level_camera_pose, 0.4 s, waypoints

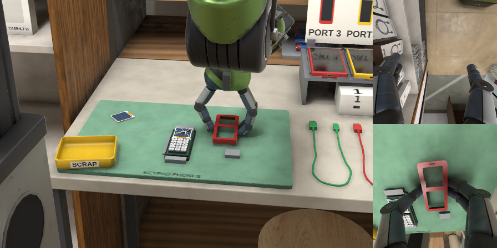R 78 545 1008, 0 100 0, 99 0 -13, 46, tips 0 -32 145, 12 31 146, -12 31 146. L -709 486 1047, 0 100 0, -21 0 -98, 126, tips 0 75 145, 12 -74 147, -12 -74 147. Camera 570, 0 47 88, 100 1 0
R520636502500600500599500487046t500500500i500500500m500500500 L323621512500600500479500402126t500500500i500500500m500500500

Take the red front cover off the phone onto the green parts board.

R520636502500600500599500487067t500491500i500512500m500512500
